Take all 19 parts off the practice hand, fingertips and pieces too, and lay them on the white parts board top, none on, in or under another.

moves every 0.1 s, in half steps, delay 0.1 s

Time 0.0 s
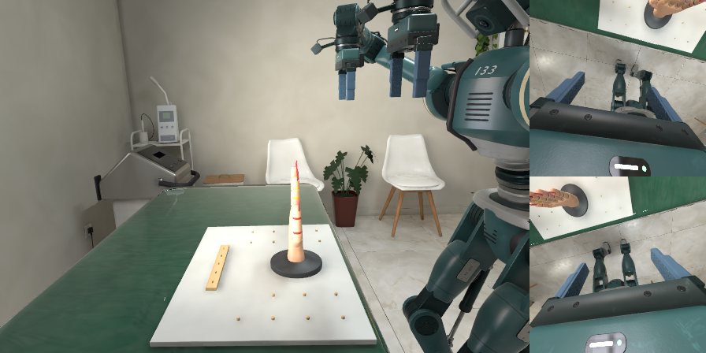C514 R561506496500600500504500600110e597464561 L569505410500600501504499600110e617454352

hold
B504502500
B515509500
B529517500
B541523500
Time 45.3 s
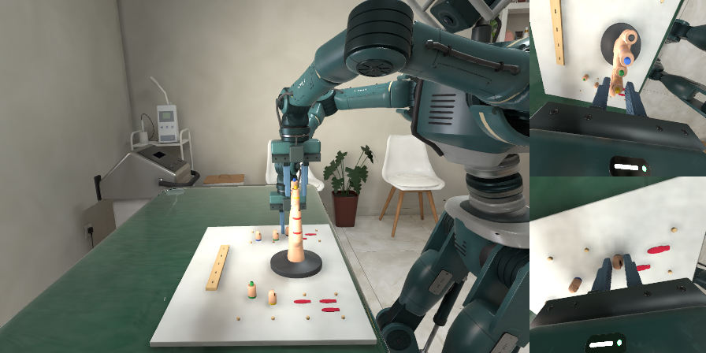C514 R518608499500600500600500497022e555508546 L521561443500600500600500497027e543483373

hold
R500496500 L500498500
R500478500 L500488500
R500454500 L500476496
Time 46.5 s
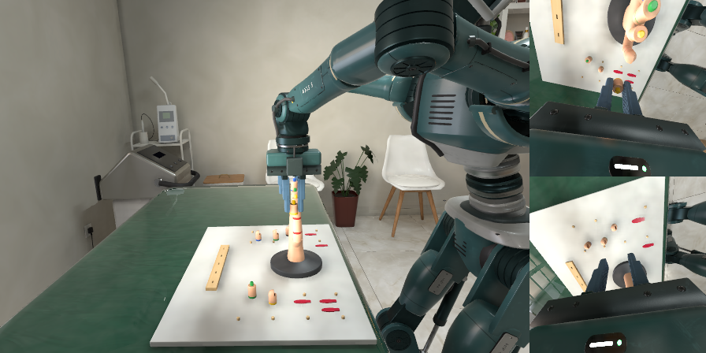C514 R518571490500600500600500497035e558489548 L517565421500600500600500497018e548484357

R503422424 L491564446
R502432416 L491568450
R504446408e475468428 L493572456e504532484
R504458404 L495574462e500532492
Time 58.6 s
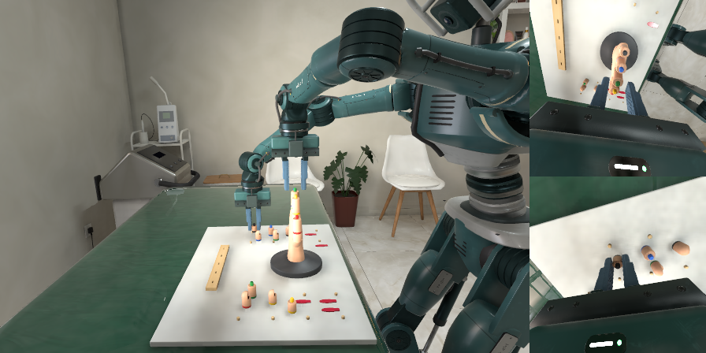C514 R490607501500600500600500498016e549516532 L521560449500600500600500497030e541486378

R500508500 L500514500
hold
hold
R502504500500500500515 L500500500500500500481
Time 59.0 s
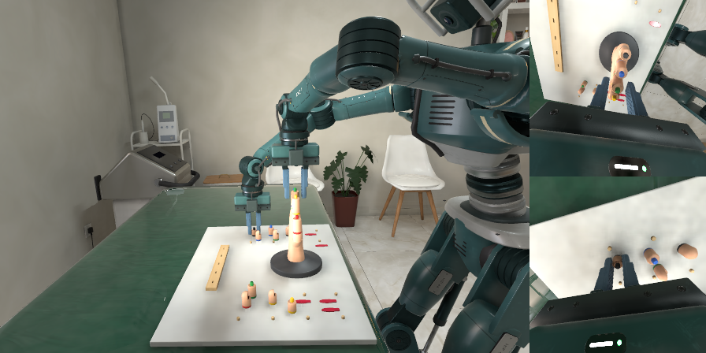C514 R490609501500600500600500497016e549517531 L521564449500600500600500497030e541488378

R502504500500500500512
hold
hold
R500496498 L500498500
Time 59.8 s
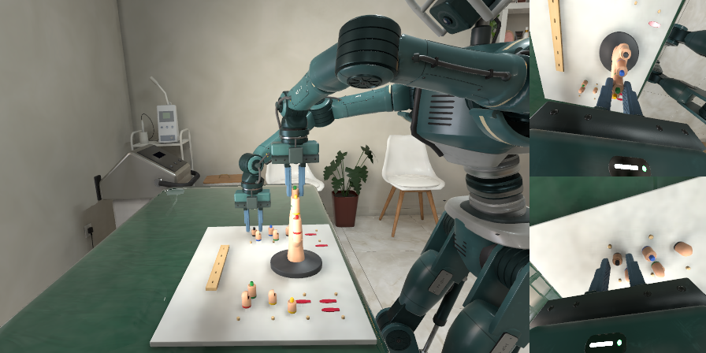C514 R490605501500600500600500497028e549514532 L521561449500600500600500497019e541487378

R520408484 L489440466e515470470
R528410477 L479456442e519476452
R535416467 L471486425e517496442
R539422459 L467514419e515512440
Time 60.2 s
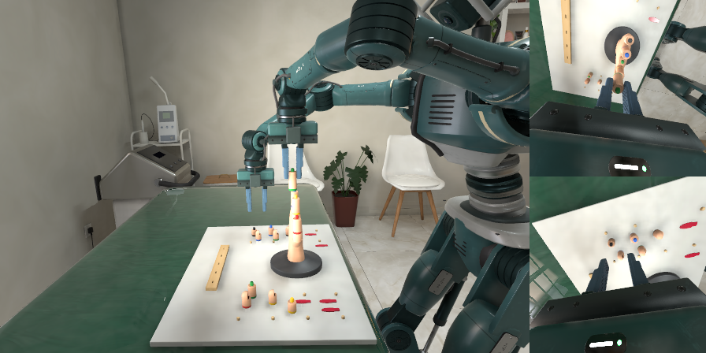C514 R494586498499600500600501497034e551502538 L518550442500600500600500497019e544481371

R543428455 L467536421e513522444
R547434449 L469548425e511528452
R549440441 L471556427500500500500e511530456
R549448437 L473560433
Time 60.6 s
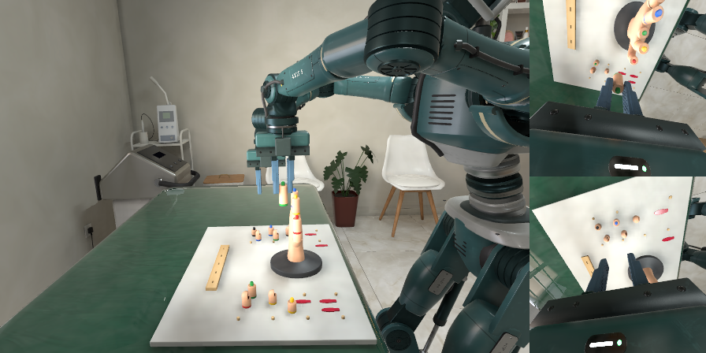C514 R503571488499600500600501497034e553491540 L511556425500600500600500497019e547485360

R547454431 L475568440
R547462425 L477572444
R542468419 L479576450
R536476417e485478444 L481578456e502536488
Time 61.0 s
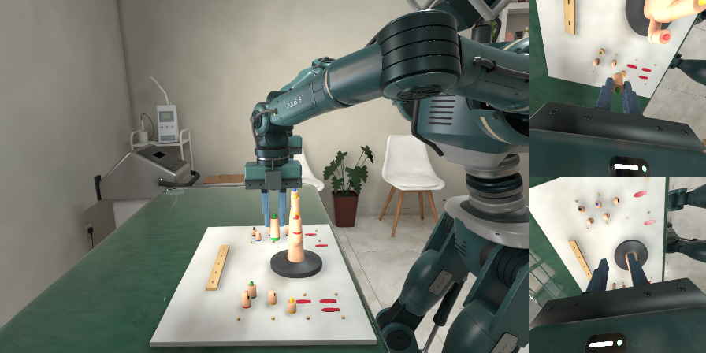C514 R513561474500600500600500497034e552484535 L506570412500600500600500497019e549493353

R523484420 L485584462e500536494
R515492430 L487586468e496540502
R507498454 L490586478
R502500478 L494576490
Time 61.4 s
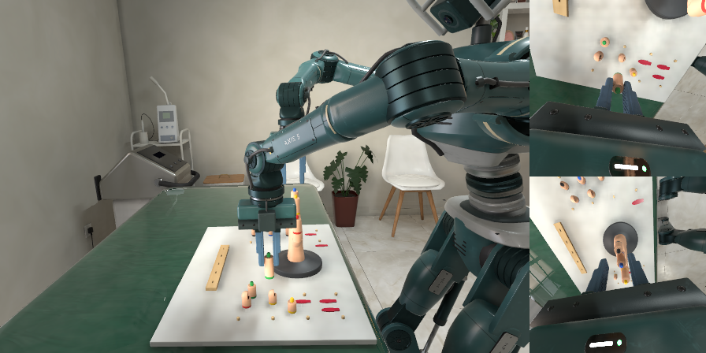C514 R519557457500600500600500497034e549481523 L503587404500600500600500497019e549501352

R498498492 L498544496
R500500498 L500514500
hold
hold
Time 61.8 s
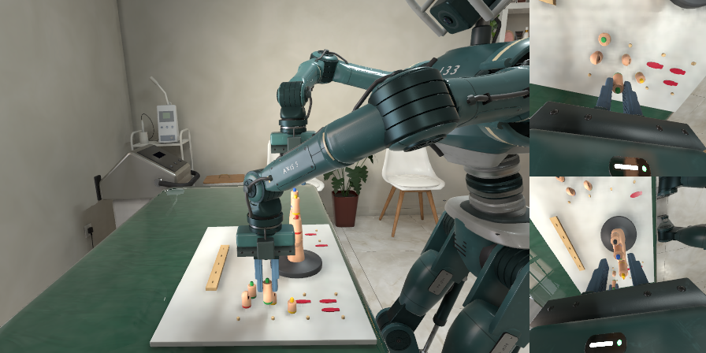C514 R519557454500600500600500497034e548481520 L502598403500600500600500497019e548507353

R500522500500500500494 L500518500
R500542500 L500536500
R500544500 L500536500
R500528500 L498520500
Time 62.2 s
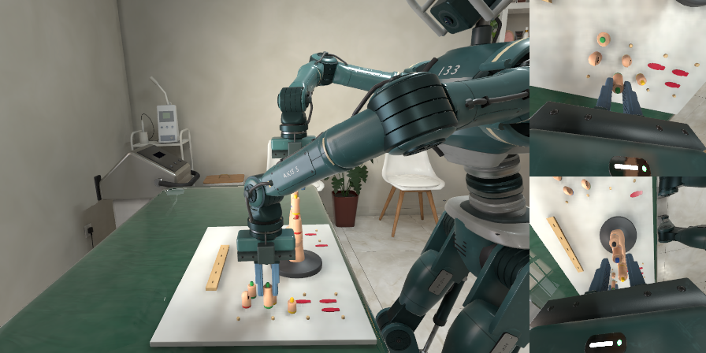C514 R519561454500600500600500497028e547484520 L502602402500600500600500497019e548509354

R502514500 L500508500
R500504500
hold
R500500500500500500481 L500500500500500500514
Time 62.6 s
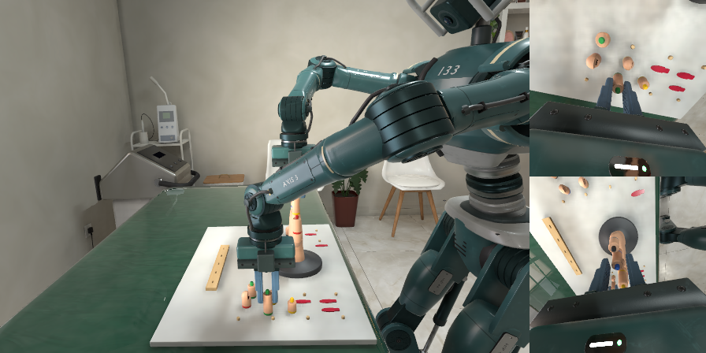C514 R519565454500600500600500497028e547485520 L502604402500600500600500497019e547511354

L500500500500500500512
hold
hold
hold
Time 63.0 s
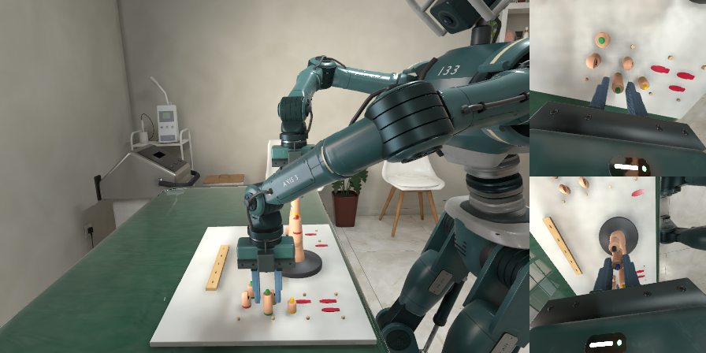C514 R519565454500600500600500497018e547486520 L502604402500600500600500497031e547511354

hold
R500498500 L500496500
R500488500 L500478500
R500472500 L502456502e500470494
R502448502 L508430506
R506440510 L516414514500500500505
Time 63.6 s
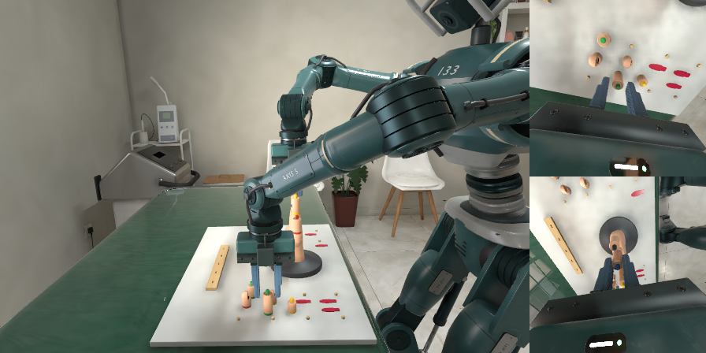C514 R519564454500600500600500497017e547484520 L502601403500600500600500497031e548508353

R521456540 L526406526
R537482569e529476569 L533406541
R544522583 L539412553
R545554579 L541420561e496454518
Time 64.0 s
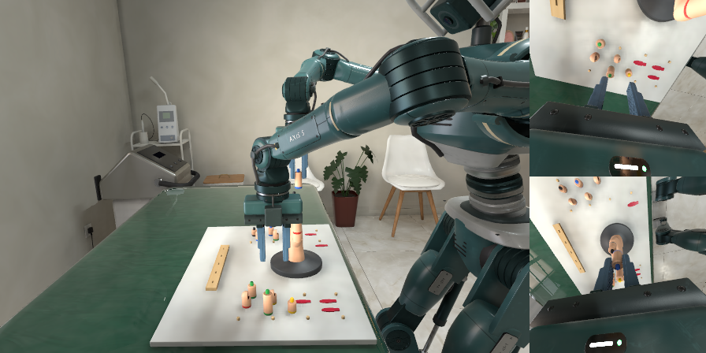C514 R523554462500600500600500497017e551479529 L507581408500600500600501497036e549498350

R541574573 L541430569e491458528
R537580569 L541436579e485460544
R535586563 L536446589
R531590557 L530456593
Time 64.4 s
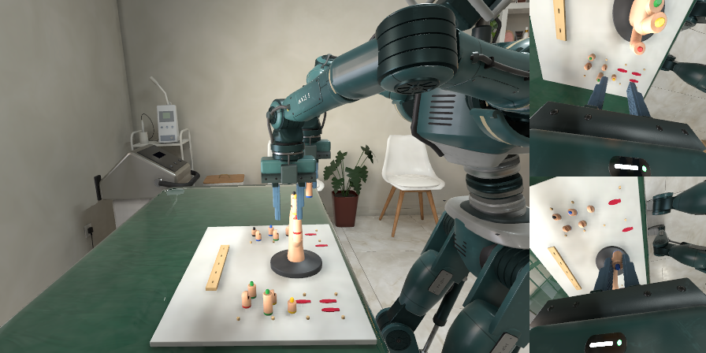C514 R532567477500600500600500497017e556483543 L516565422499600500600501497036e548489356

R527594551 L520474584
R525596544 L513486572
R517588532e506562520 L505496546
R510574518e502560510 L502500522
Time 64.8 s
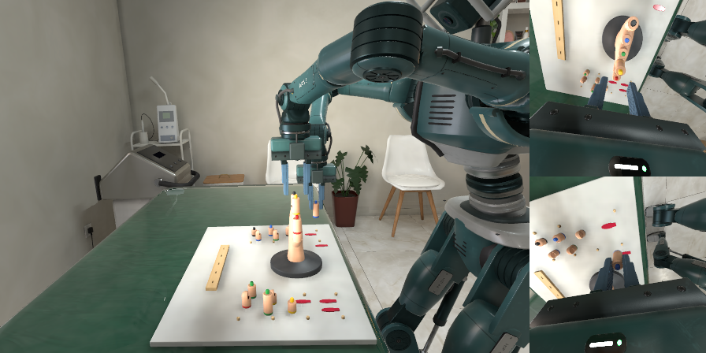C514 R539587489501600500600499497017e558494550 L521558440500600500600500497036e543486369

R504544508e500536502
R502516502e500506502
Re500498500
Le502492502
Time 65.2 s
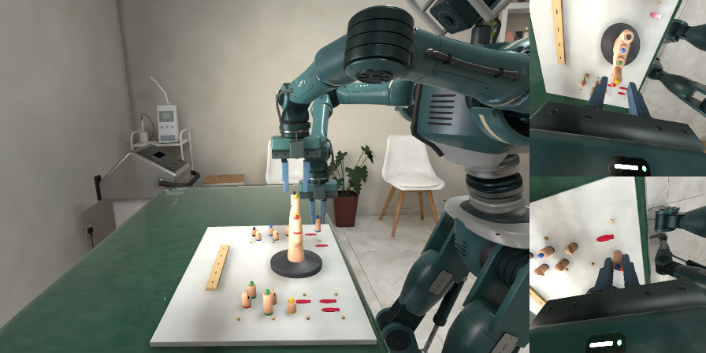C514 R540598491500600500600500497017e559502551 L521558443500600500600500497036e543486371

hold
hold
R500518500 L498522500500500500494
R500536500e498532498 L498542500e496514502
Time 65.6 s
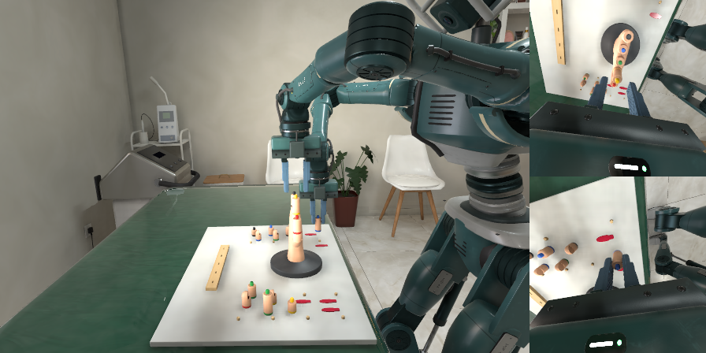C514 R540598491500600500600500497017e559501551 L521558443500600500600500497036e543485372

R500534500e502536502 L498542500e494522504
R498520500e504526504 L500530500
R498508500e504516504
Re502506502
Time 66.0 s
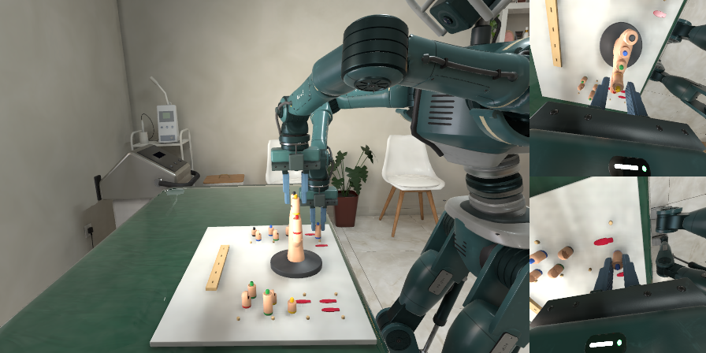C514 R540604491500600500600500497017e559507551 L521566443500600500600500497030e542489372

L500500500
R500500500500500500514 L500500500500500500481
R502502500500500500512
hold
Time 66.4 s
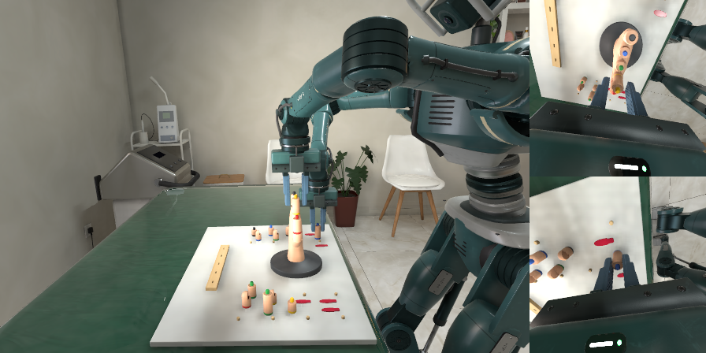C514 R540604491500600500600500497021e559508551 L521567443500600500600500497029e542489372

R500500500
R500496500 L500498500
R500478500 L500488500
R498456500 L496478498
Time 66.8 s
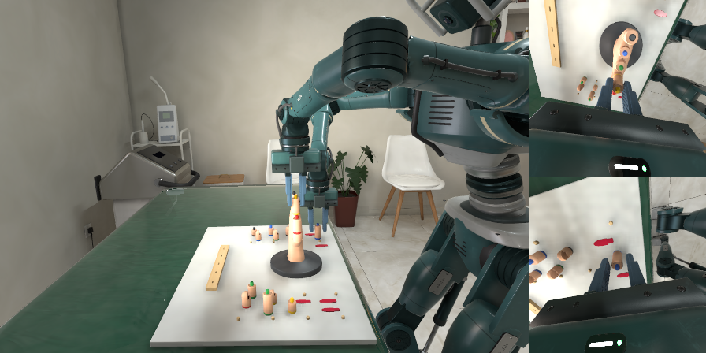C514 R540604491500600500600500497029e559508551 L521567442500600500600500497018e542489372

R492430498 L478480484
R486414494500500500506 L455494469
R474410486e500452496 L437514457
R464414479e492452484 L429528453
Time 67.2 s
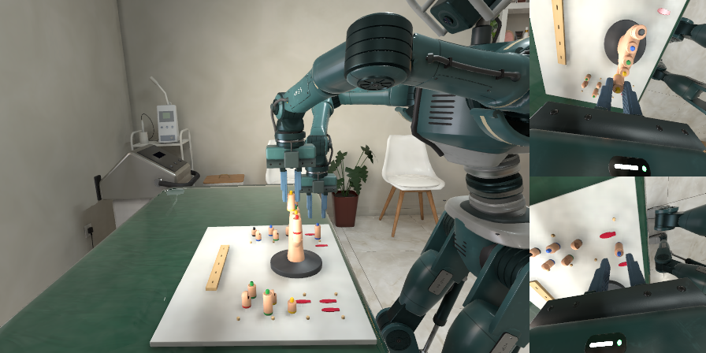C514 R539591491500600500600500497030e561501554 L516563439500600500600500497018e542489370

R459420469 L427538449
R457426461 L429542451
R453432451 L431546453e496532502
R455440443 L435548457e494528512
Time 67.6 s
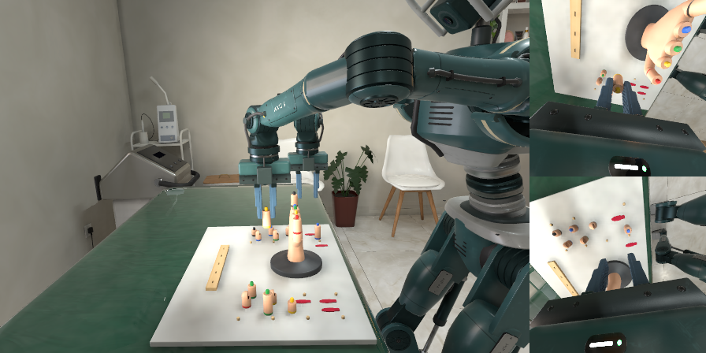C514 R530573484500600500600500497035e558493549 L501571429501600500600499497018e542495368

R459452431 L437552459
R465462425 L439558459
R475476424 L443564461
R485486432 L449568467
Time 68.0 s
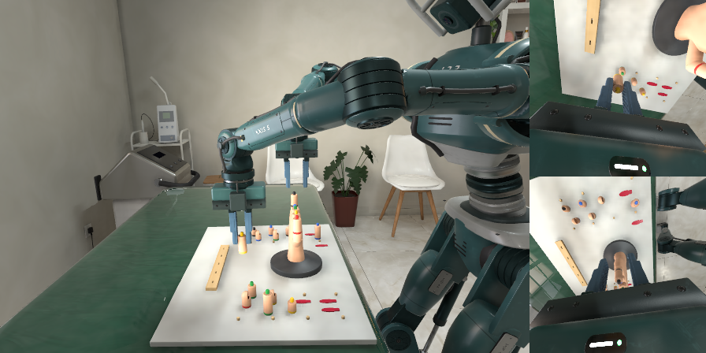C514 R521563471500600500600500497035e552488536 L487582420501600500600499497018e541503372

R495496456 L460572475
R498498478 L474570484
R498500492 L488544494500500504500
R500500498
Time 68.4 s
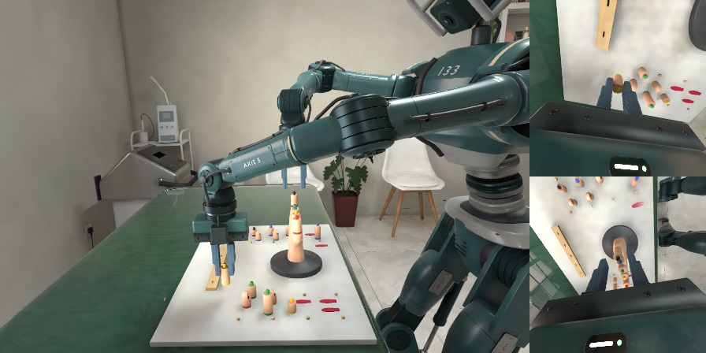C514 R519561460500600500600500497035e548488527 L479597414501600500600499497018e540515379

hold
hold
hold
hold
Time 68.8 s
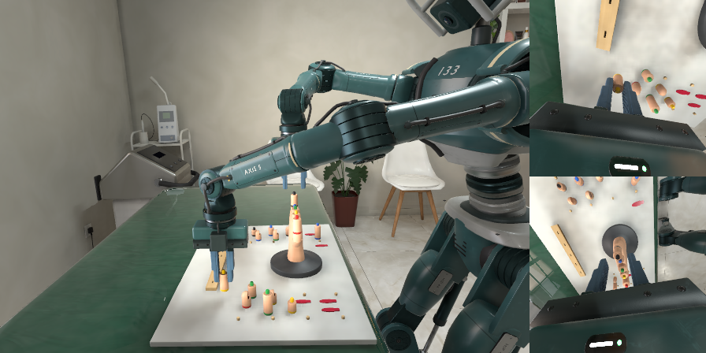C514 R519561460500600500600500497035e548488527 L479599414499600500600501497018e540516379

R500522500500500500492 L498518500
R500542500 L498536500
R500544500 L500536502
R498530500 L500522502
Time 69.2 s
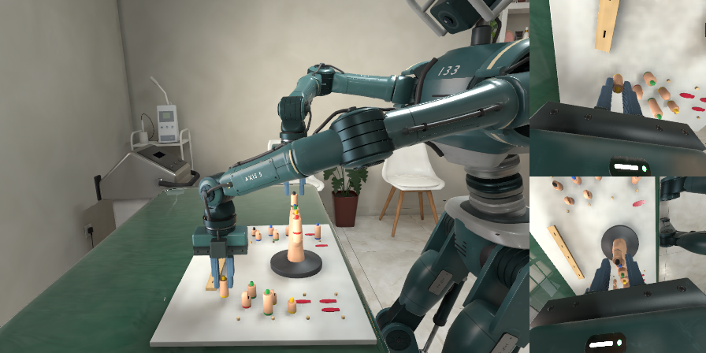C514 R519566460500600500600500497027e547491527 L479604414500600500600500497018e540519381

R500514500
hold
hold
R500500500500500500482 L500500498500500500514
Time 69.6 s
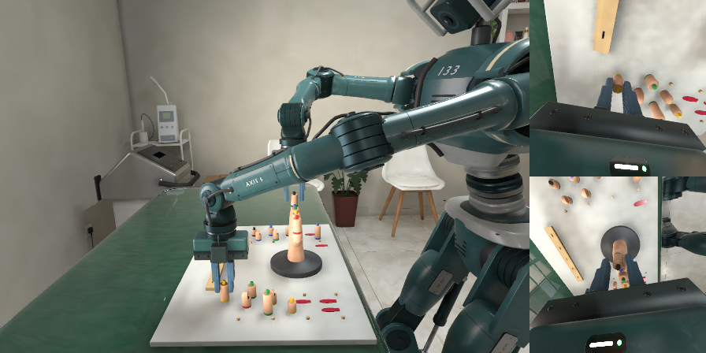C514 R519569460500600500600500497027e547493527 L479606415500600500600500497018e541521382

L500500500500500500512
hold
hold
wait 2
R500494500 L500488500
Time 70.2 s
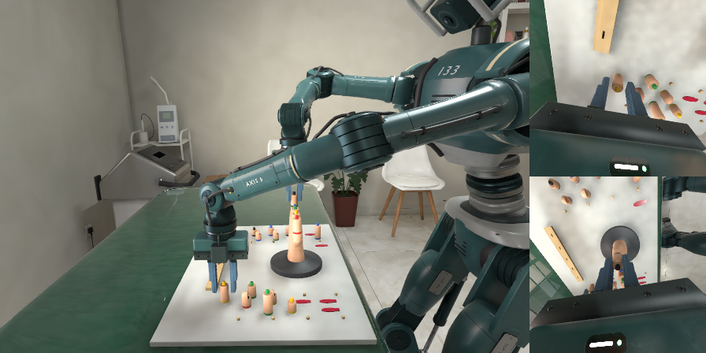C514 R519569460500600500600500497016e547493527 L479606414500600500600500497030e541521382

R500482500 L500468500e494470490
R488476510 L508444498e493452472
R467484527 L524424498
R449504543 L544418499500500498505
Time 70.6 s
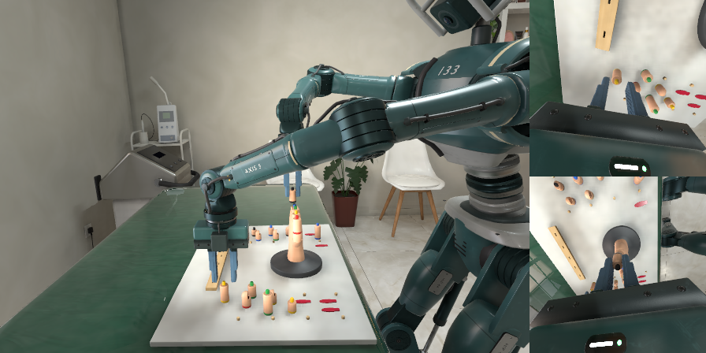C514 R518566462500600500600500497016e547491527 L480597414499600500600501497030e540515379

R439522553e502512512 L564422501
R435532557 L580430507
R437536555 L588440510
R439544555 L592446518e521452454
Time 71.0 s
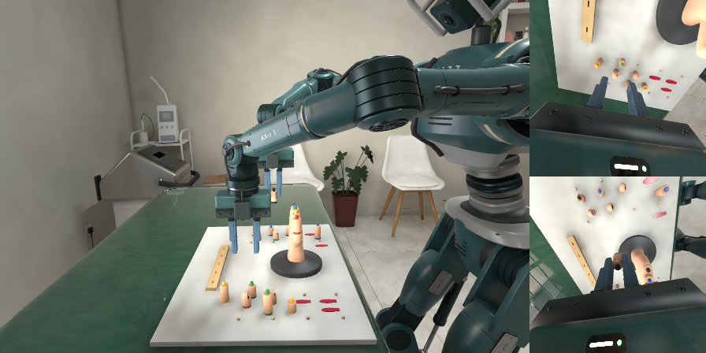C514 R505570473500600500600500497016e548494530 L493581415499600500600501497035e543502364

R439548551 L592452526e517458470
R441550549 L589458540e510464488
R443554547 L585466554e502470506
R447560545 L567476565
